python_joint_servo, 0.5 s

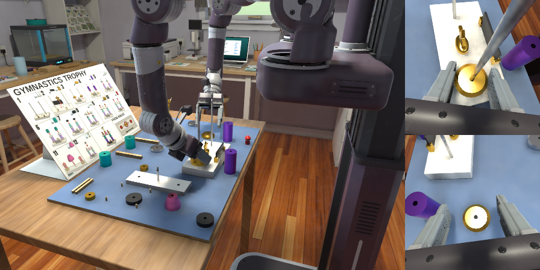R joints 26 70 24 81 50 48 6, 362 -194 63, -12 70 -71, 99 17 0, 72. L joints 2 60 45 77 68 44 -3, 309 52 55, -27 -65 -71, -92 38 0, 50. Torso joints 807. Base. Camera 41 790 471, 30 -86 -40, -94 -33 0
right.servo_j([0.452, 1.222, 0.417, 1.412, 0.878, 0.840, 0.102])
right.gripper.move(0.072)
left.servo_j([0.032, 1.048, 0.781, 1.346, 1.179, 0.772, -0.044])
left.gripper.move(0.050)
torso.move(0.807)
base.move(0.000, 0.000, 0.000)

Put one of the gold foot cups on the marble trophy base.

left.servo_j([0.032, 1.058, 0.781, 1.337, 1.181, 0.771, -0.047])
left.gripper.move(0.062)
base.move(0.000, 0.000, 0.001)
